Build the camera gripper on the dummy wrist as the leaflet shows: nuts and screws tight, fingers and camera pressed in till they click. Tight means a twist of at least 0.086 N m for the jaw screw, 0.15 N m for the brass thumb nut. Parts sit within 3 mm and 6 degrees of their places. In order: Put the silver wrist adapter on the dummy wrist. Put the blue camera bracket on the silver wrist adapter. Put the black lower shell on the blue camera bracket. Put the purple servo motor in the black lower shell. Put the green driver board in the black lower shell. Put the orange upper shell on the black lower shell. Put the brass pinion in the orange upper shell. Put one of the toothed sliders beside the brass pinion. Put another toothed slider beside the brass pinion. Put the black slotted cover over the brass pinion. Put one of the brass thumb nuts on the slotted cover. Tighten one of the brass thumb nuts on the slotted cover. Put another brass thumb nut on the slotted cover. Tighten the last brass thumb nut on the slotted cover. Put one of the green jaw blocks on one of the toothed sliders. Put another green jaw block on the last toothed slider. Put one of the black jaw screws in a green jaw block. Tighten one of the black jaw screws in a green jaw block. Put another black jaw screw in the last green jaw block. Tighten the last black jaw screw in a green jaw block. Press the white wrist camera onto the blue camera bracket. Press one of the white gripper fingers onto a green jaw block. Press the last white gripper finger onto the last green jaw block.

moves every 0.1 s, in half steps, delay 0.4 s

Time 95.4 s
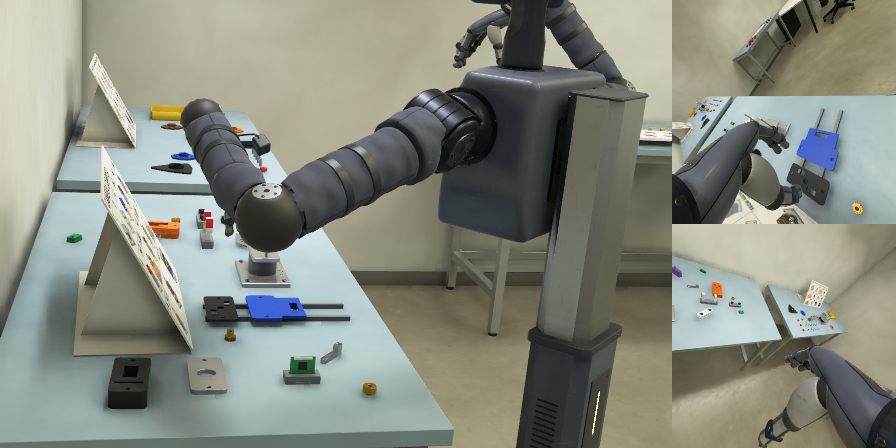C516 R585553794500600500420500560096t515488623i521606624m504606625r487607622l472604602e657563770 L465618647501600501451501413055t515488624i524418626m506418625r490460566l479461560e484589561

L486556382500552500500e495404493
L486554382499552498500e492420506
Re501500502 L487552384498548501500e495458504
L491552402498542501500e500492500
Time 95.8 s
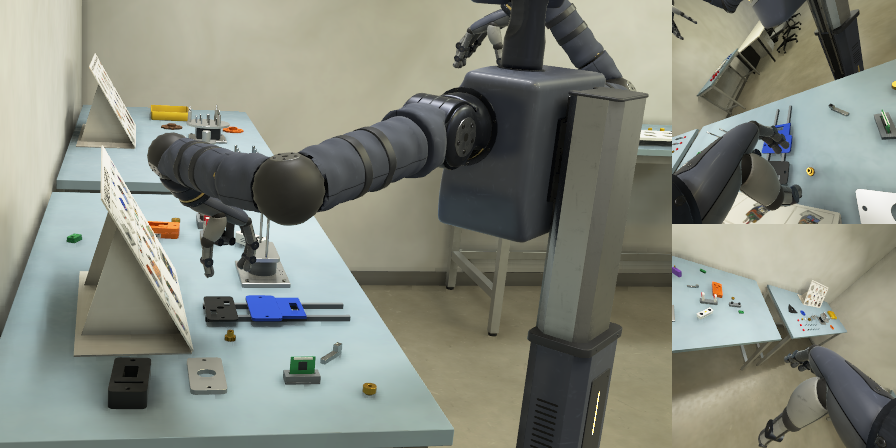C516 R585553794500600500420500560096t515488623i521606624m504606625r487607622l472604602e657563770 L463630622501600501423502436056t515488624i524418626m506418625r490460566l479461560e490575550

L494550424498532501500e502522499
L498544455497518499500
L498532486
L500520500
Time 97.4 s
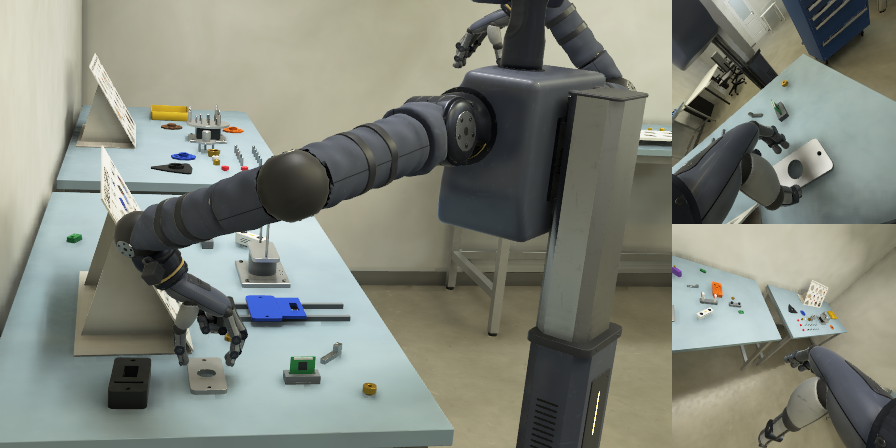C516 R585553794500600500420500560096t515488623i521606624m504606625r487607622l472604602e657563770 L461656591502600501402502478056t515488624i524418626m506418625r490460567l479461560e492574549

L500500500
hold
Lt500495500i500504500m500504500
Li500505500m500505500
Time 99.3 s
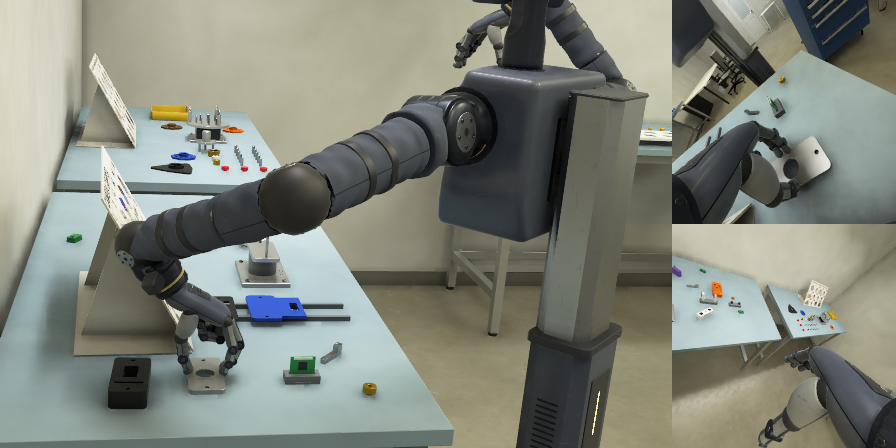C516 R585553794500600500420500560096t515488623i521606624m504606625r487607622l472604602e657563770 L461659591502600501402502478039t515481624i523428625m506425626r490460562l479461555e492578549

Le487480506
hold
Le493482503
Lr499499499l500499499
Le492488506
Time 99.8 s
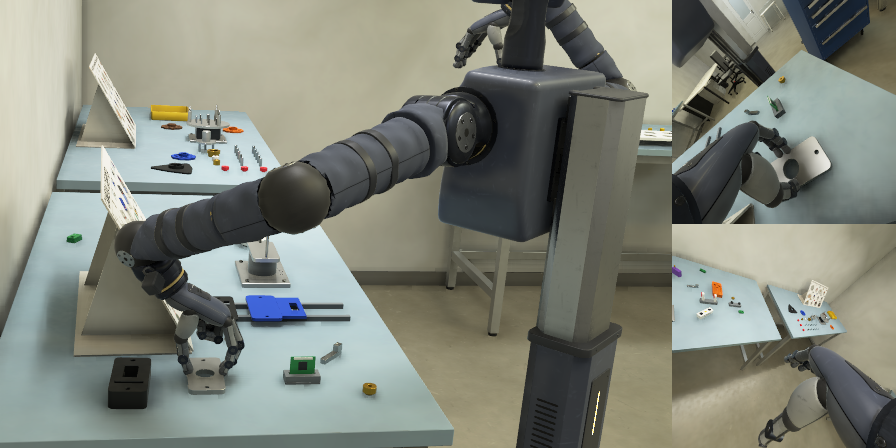C516 R585553794500600500420500560096t515488623i521606624m504606625r487607622l472604602e657563770 L461659591502600501402502478039t515481624i523428625m506425626r491460559l479460553e492577549

hold
Lr500498499e496490502
hold
Le494490502
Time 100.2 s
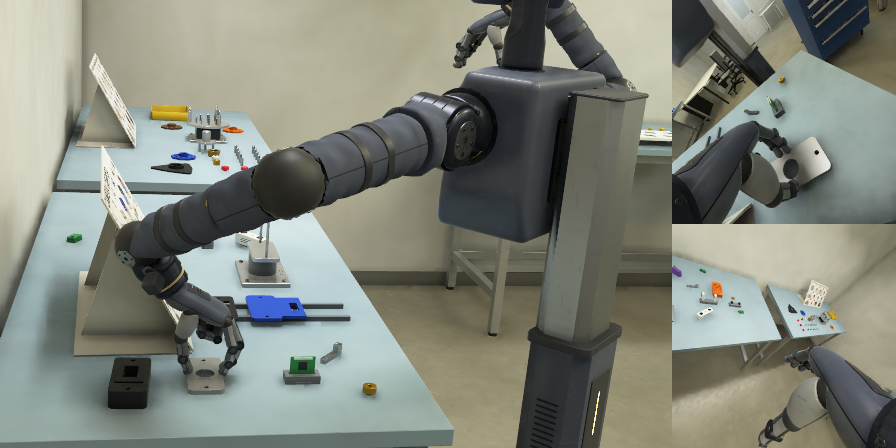C516 R585553794500600500420500560096t515488623i521606624m504606625r487607622l472604602e657563770 L461659591502600501402502478039t514481624i524428625m506425626r490459557l479459552e490574550

hold
hold
Le496496502
hold
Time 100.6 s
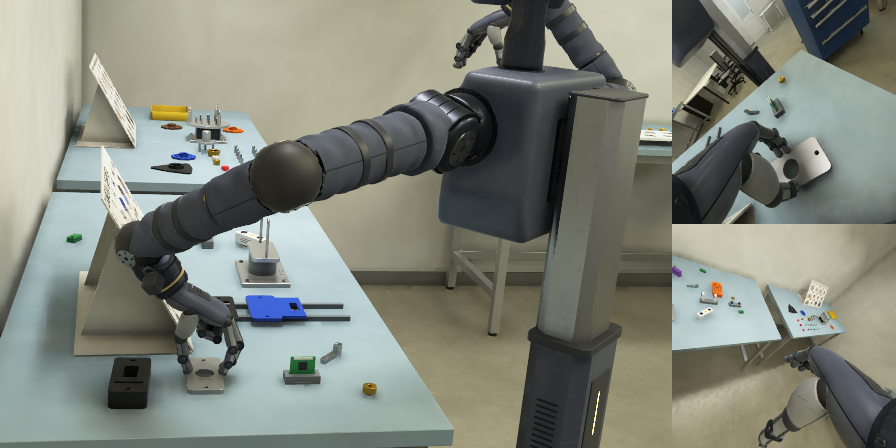C516 R585553794500600500420500560096t515488623i521606624m504606625r487607622l472604602e657563770 L461659591502600501402502478039t514481624i524428625m506426626r490457556l478459551e489572550

hold
Le494496502
L501498497
L500492500
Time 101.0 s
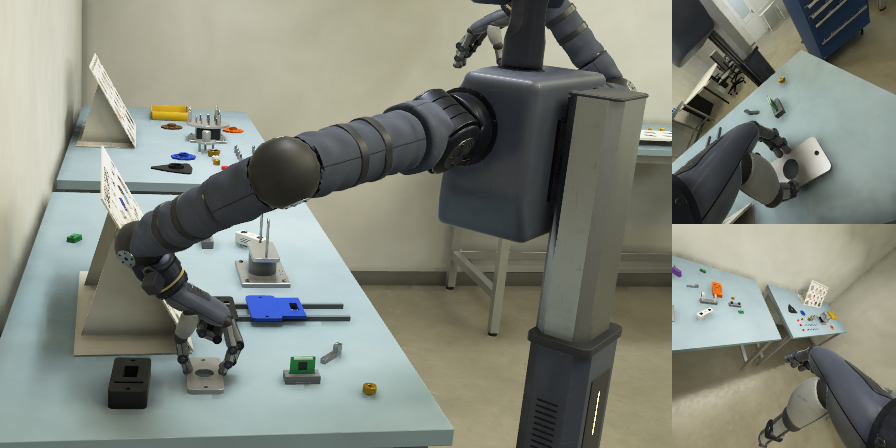C516 R585553794500600500420500560096t515488623i521606624m504606625r487607622l472604602e657563770 L461659591502600501402502478039t514481624i524429625m506426626r490457556l478459551e488570551

L502482499
L500474500
L500458500
L500430500
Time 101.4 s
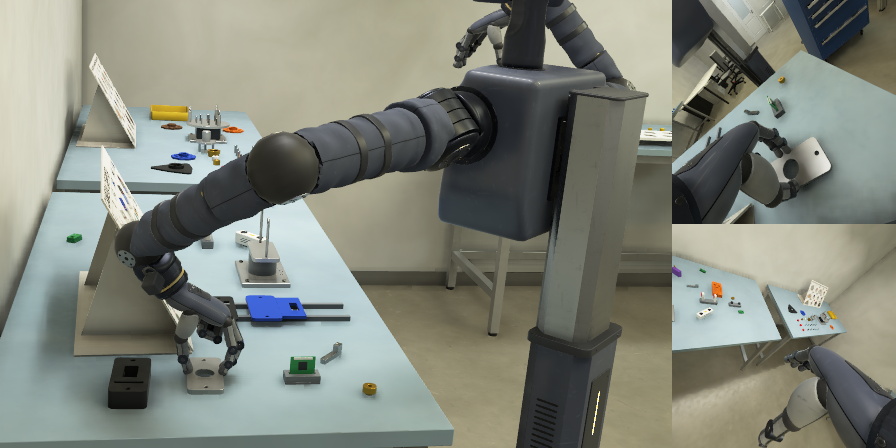C516 R585553794500600500420500560096t515488623i521606624m504606625r487607622l472604602e657563770 L461659591502600501402502479039t514481624i524429625m506426626r490457556l478459551e488569551

L500404500e524470479
L500386500
L501378506e524480479
L502376514e516490487
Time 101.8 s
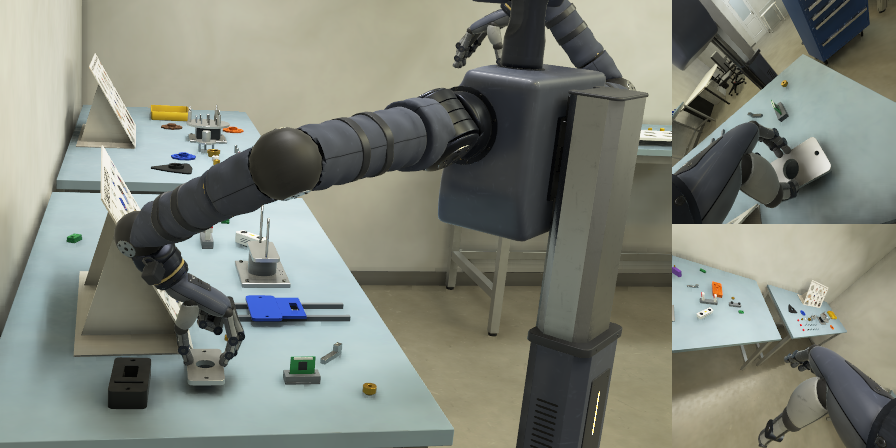C516 R585553794500600500420500560096t515488623i521606624m504606625r487607622l472604602e657563770 L461653591502600501402502479039t514481624i524429625m506426626r490457556l478459551e489567550

L504402544
L508442586
L511476617
L511492628e439532555
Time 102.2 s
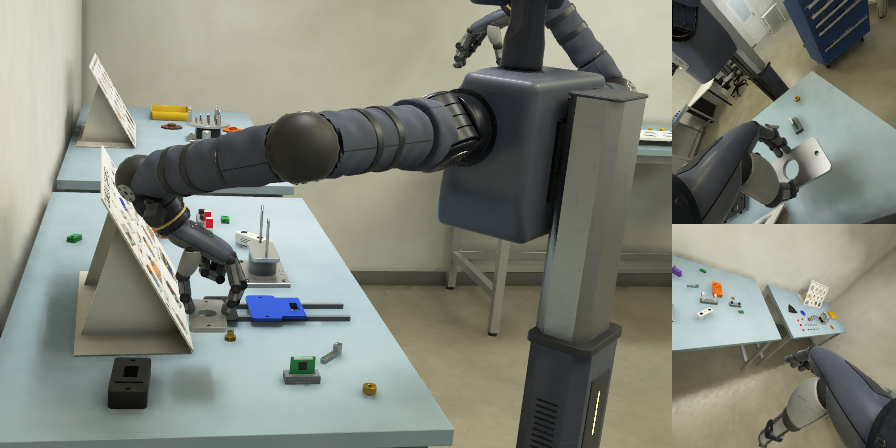C516 R585553794500600500420500560096t515488623i521606624m504606625r487607622l472604602e658563770 L461630591501600501402502479039t514481624i524429625m506426626r490457556l478459551e495560545

L512500630e436526564
L513500627e439524572
L513498627e440526582
L513498627
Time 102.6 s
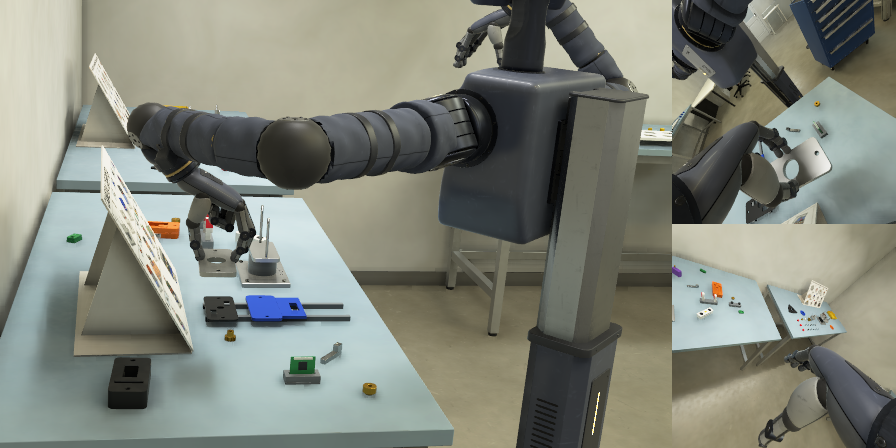C516 R585553794500600500420500560096t515488623i521606624m504606625r487607622l472604602e658563770 L462616607502600501402502479039t514481624i524429625m506426626r490457556l478459551e489564549

L513500627
L512500625
L512498625
L512498625
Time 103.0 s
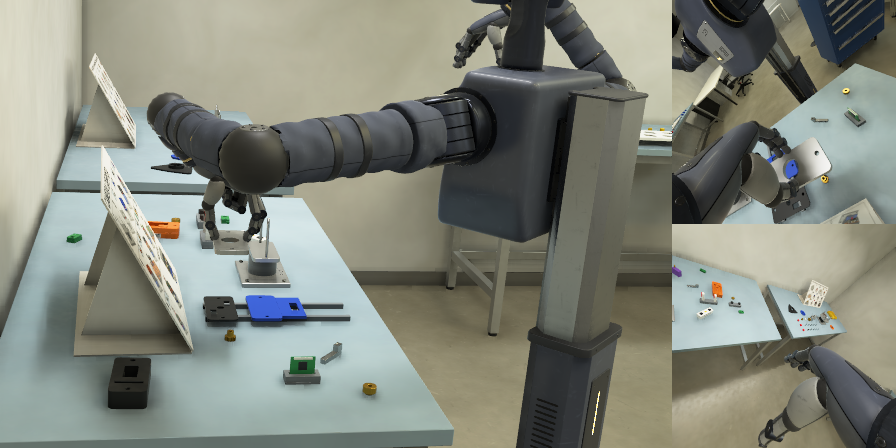C516 R585553794500600500420500560096t515488623i521606624m504606625r487607622l472604602e657563770 L464616634502600500402502479039t514481624i524429625m506426626r490457556l478459551e476570565

L513498627e478508612
L513500627e486502615
L512500625e494498618
L512500625e504498620
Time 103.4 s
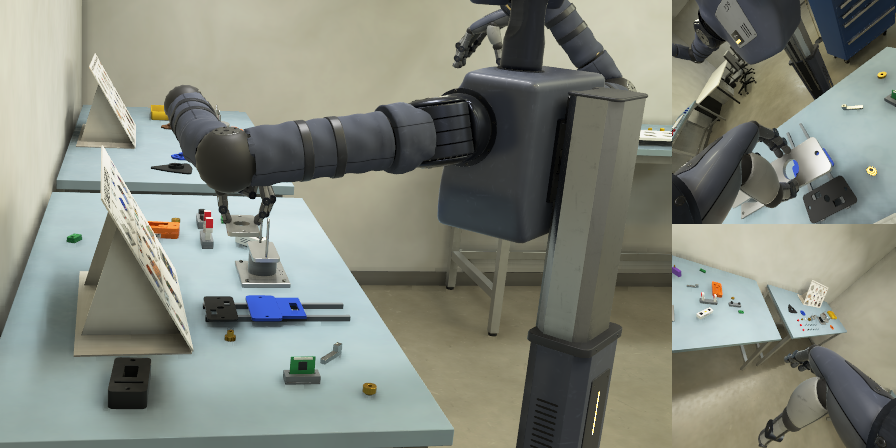C516 R585553794500600500420500560096t515488623i521606624m504606625r487607622l472604602e657563770 L466616662502600500402502479039t514481624i524429625m506426626r490457556l478459551e466575587

L512498625503498501500e512492619
L512500625
L510504611
L508518586
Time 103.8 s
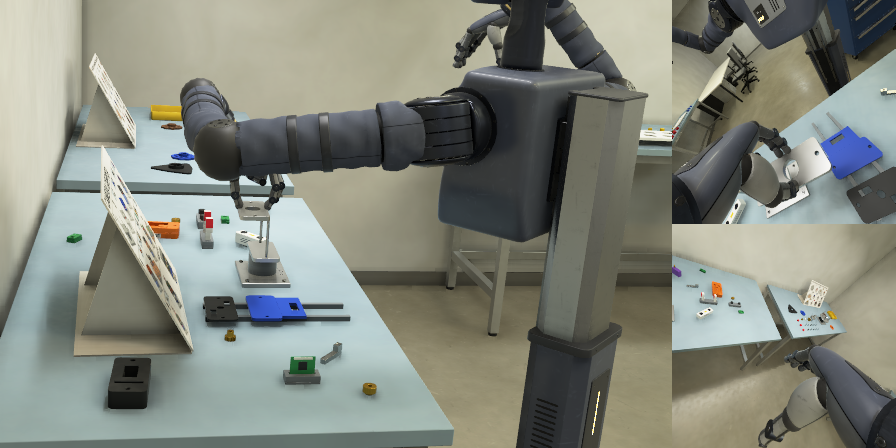C516 R585553794500600500420500560096t515488623i521606624m504606625r487607622l472604602e657563770 L469616689502600500402502479039t514481624i524429625m506426626r490457556l478459551e462576612

L502526551
L500528520
L498522501501500502500
hold
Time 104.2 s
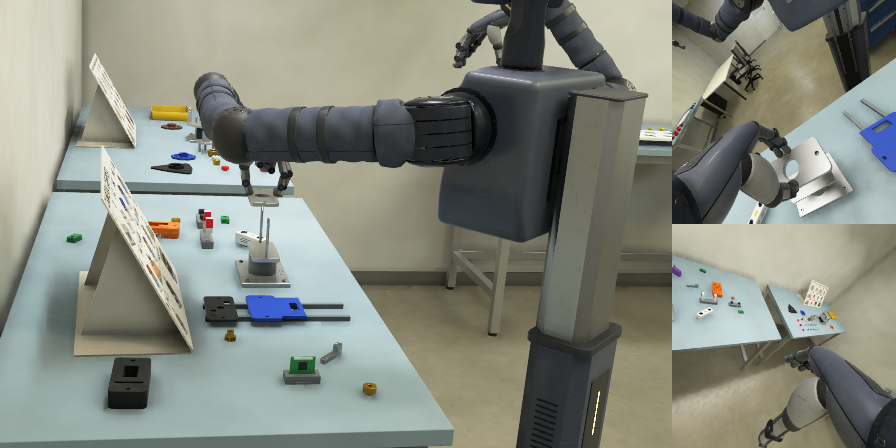C516 R585553795500600500420500560096t515488623i521606624m504606625r487607622l472604602e657563770 L471616715503600501403503478039t514481624i524429625m506426626r490457556l478459551e466575638

L499502498
hold
hold
hold
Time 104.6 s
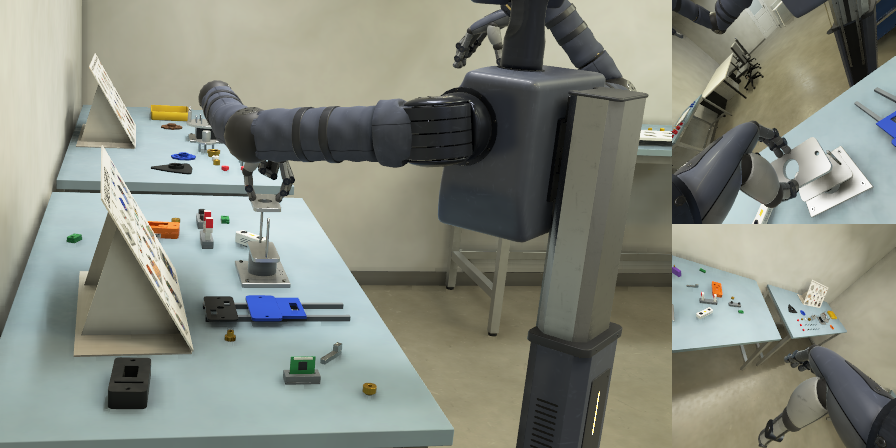C516 R585553795500600500420500560096t515488623i521606624m504606625r487607622l472604602e657563770 L472621722502600501403502478039t514481624i524429625m506426626r490457556l478459551e469576646

hold
hold
hold
hold
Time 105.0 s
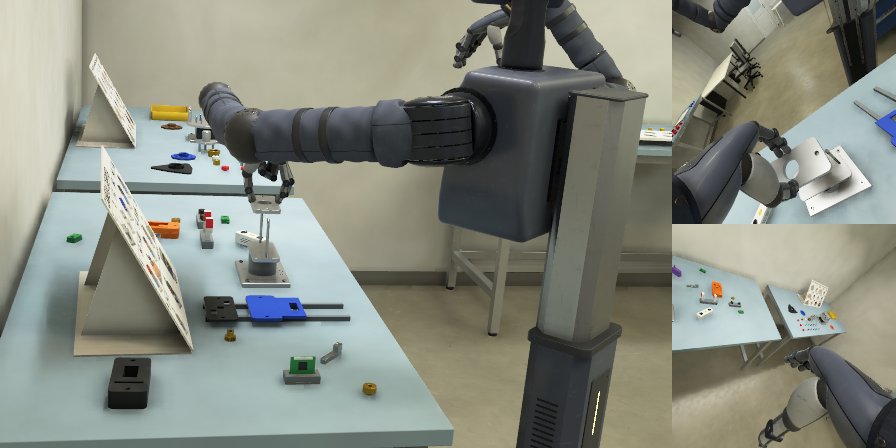C516 R585553795500600500420500560096t515488623i521606624m504606625r487607622l472604602e657563770 L472622722502600501402502478039t514481624i524429625m506426626r490457556l478459551e469577646

hold
L501500493500498500500
L503502488
L504504485501496502500
L504502485
L502502490500498500500
L501504497
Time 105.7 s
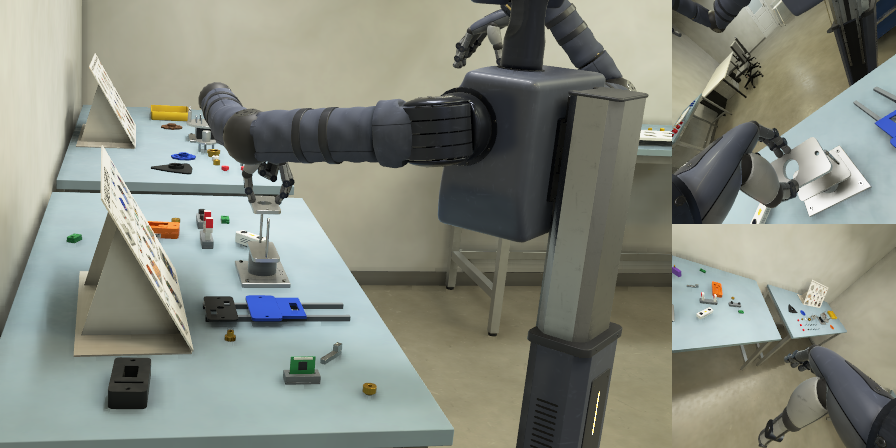C516 R585553795500600500420500560096t515488623i521606624m504606625r487607622l472604602e657563770 L472622721502600501403502477039t514481624i524429625m506426626r490457556l478459551e469577645

L501506502
L501506502
L502506499
L501506497
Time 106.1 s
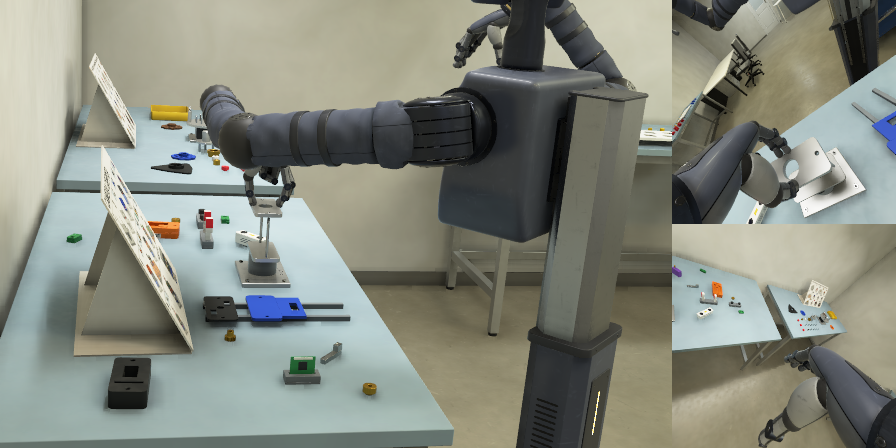C516 R585553794500600500420500560096t515488623i521606624m504606625r487607622l472604602e657563770 L472623719501600501403501475039t514481624i524429625m506426626r490457556l478459551e467578641

hold
hold
hold
hold
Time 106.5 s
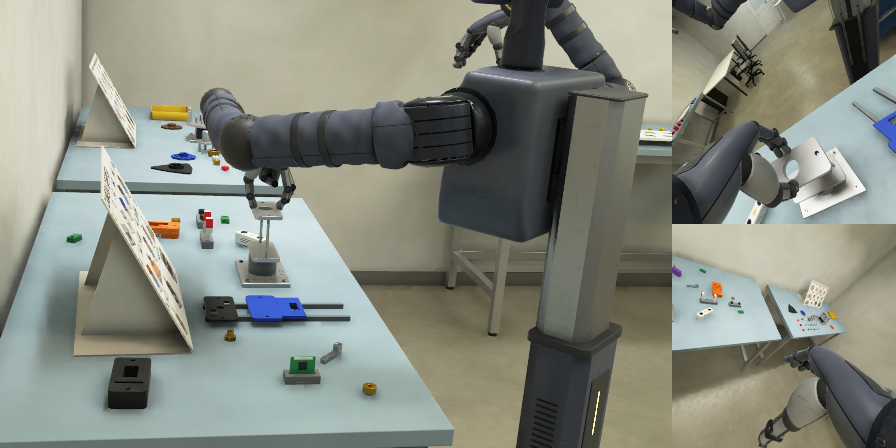C516 R585553795500600500420500560096t515488623i521606624m504606625r487607622l472604602e657563770 L473624719501600501403501475039t514481624i524429625m506426626r490457556l478459551e468579641

hold
L500506500
L500514500
L500518500
L500518500
L500518500
L500518500e501502497
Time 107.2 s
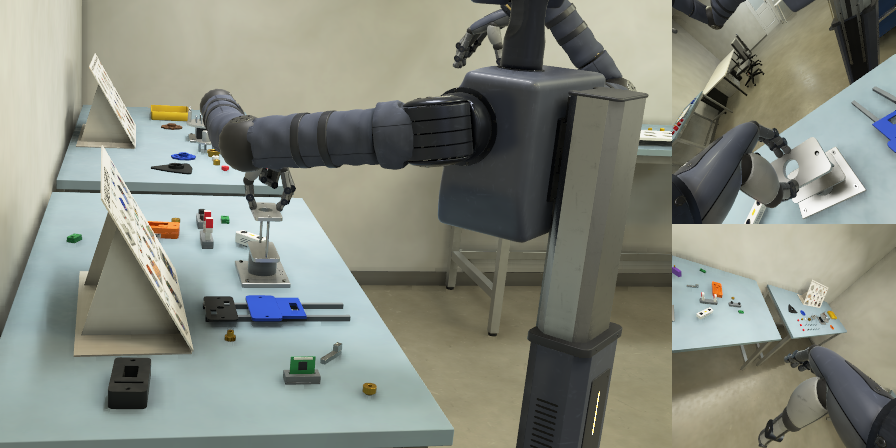C516 R585553794500600500420500560096t515488623i521606624m504606625r487607622l472604602e657563770 L473625719501600501403501475039t514481624i524429625m506426626r490457556l478459551e468579641

L500518500
L500516500
L502518499
L502518499
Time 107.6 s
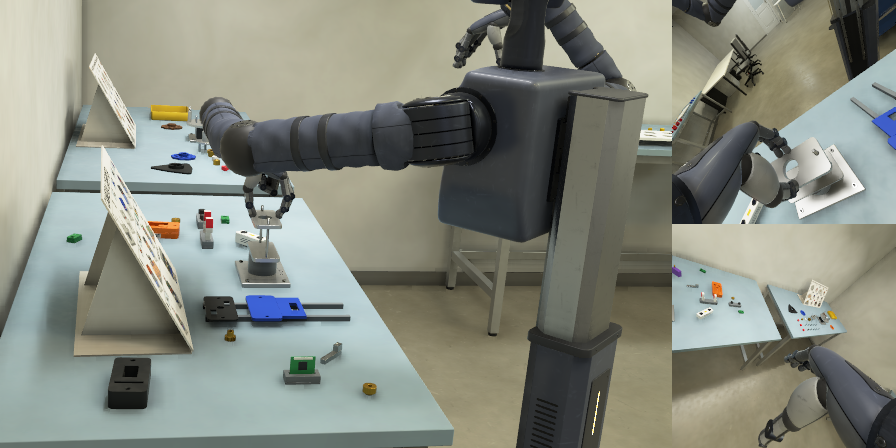C516 R585553795500600500420500560096t515488623i521606624m504606625r487607622l472604602e657563770 L473629719501600501403501475039t514481624i524429625m506426626r490457556l478459551e468581641

L500516500
L500516500
L500518500
L500518500
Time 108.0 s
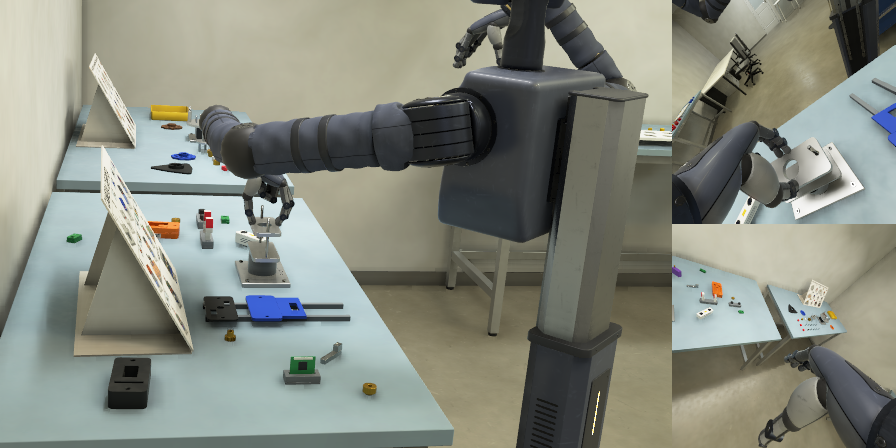C516 R585553794500600500420500560096t515488623i521606624m504606625r487607622l472604602e657563770 L473633719501600501403501475039t514481624i524429625m507426626r490457556l478459551e469582641

L500518500
L500516500
L500516500
L500518500
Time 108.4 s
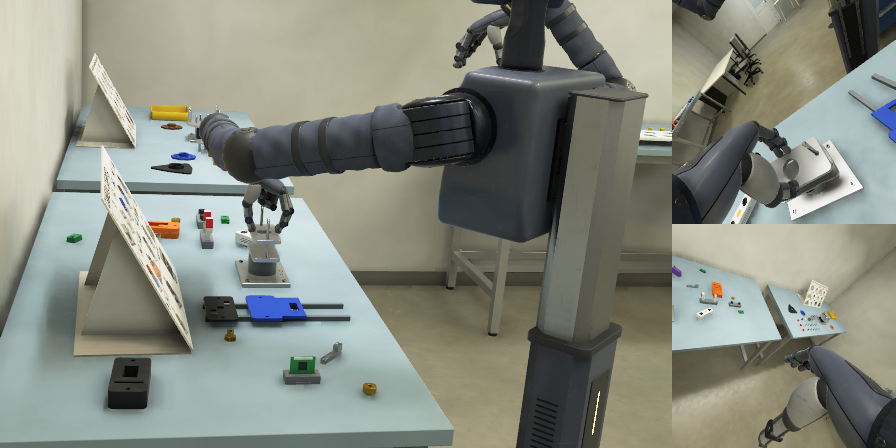C516 R585553794500600500420500560096t515488623i521606624m504606625r487607622l472604602e657563770 L473637719501600501403502475039t514481624i524429625m507426626r490457556l478459551e469584642

L500518500
L500514500
L500508500
hold
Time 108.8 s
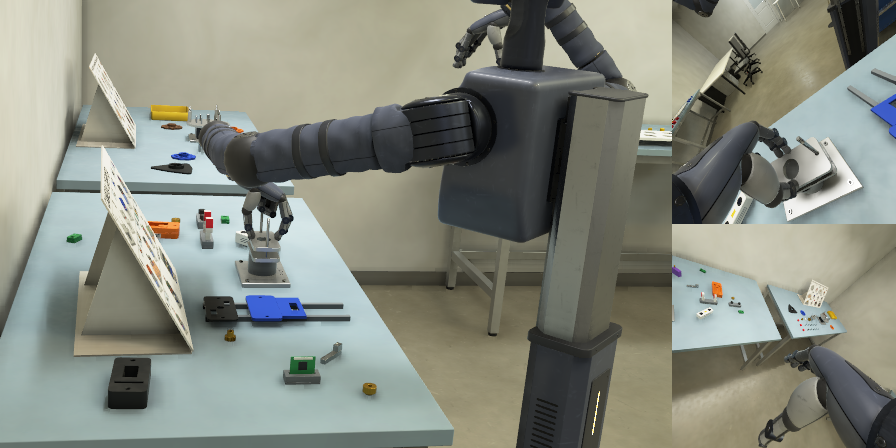C516 R585553794500600500420500560096t515488623i521606624m504606625r487607622l472604602e657563770 L473641719501600501403501475039t514481624i524429625m507426626r490457556l478459551e470586642

hold
hold
hold
Lt502484497i499506499m499508497r500500501
